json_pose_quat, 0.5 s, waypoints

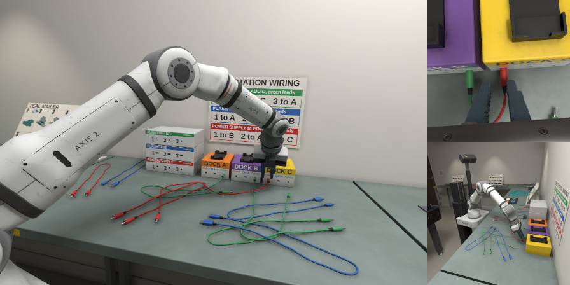R 750 -297 54, 44 10 -89, 20 -98 -1, 20. Base. Camera -42 -416 324, 90 39 -20, 40 -92 4
{"arm": {"position": [0.750, -0.297, 0.054], "rotation": [0.029, -0.968, -0.097, -0.230], "gripper": 0.020}, "base": [0.000, 0.000, 0.000]}

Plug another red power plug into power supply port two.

{"arm": {"position": [0.652, -0.226, 0.093], "rotation": [0.088, -0.905, -0.356, -0.217], "gripper": 0.024}}
